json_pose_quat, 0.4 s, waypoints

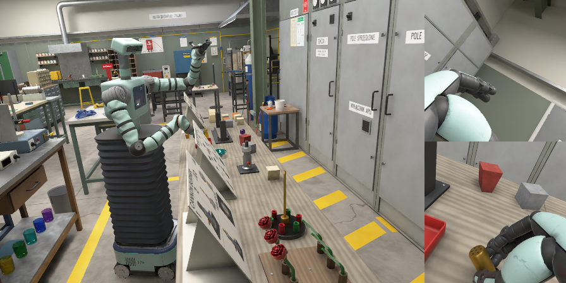R 443 -31 74, -3 43 -90, 100 5 -1, 12, tips 13 24 104, 19 49 105, 6 49 105. L 476 47 641, -18 -98 9, -93 15 -33, 81, tips 13 10 103, 20 -89 104, 5 -89 105. Base. Camera 821 -1763 629, -17 94 -30, 99 15 -8
{"right": {"position": [0.443, -0.031, 0.074], "rotation": [0.165, -0.671, -0.707, -0.151], "gripper": 0.012, "thumb": [0.013, 0.024, 0.104], "index": [0.019, 0.049, 0.105], "middle": [0.006, 0.049, 0.105]}, "left": {"position": [0.476, 0.047, 0.641], "rotation": [0.481, 0.339, -0.585, 0.558], "gripper": 0.081, "thumb": [0.013, 0.010, 0.103], "index": [0.020, -0.089, 0.104], "middle": [0.005, -0.089, 0.105]}, "base": [0.000, 0.000, 0.000]}

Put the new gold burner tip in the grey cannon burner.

{"right": {"position": [0.438, -0.032, 0.078], "rotation": [0.326, -0.615, -0.650, -0.303], "gripper": 0.000, "thumb": [0.014, 0.040, 0.099], "index": [0.018, 0.041, 0.102], "middle": [0.005, 0.041, 0.102]}}
